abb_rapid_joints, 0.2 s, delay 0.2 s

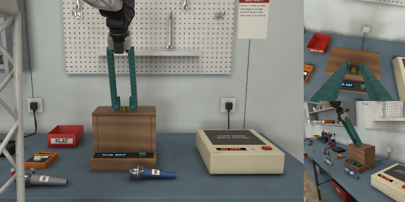R joints -28 -1 99 10 53 -21, 692 407 254, 35 35 -87, 71 -71 0, 38. Torso joints 174. Camera -23 -449 471, 70 69 -18, 70 -71 0
MoveAbsJ [-28.4,-0.6,99.4,10.0,52.8,-20.6], vmax, fine, tool0;
g_MoveTo 37.7;
Set_torso [173.8];

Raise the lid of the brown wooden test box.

MoveAbsJ [-28.3,-0.7,99.5,10.1,52.7,-20.7], vmax, fine, tool0;
g_MoveTo 15.7;
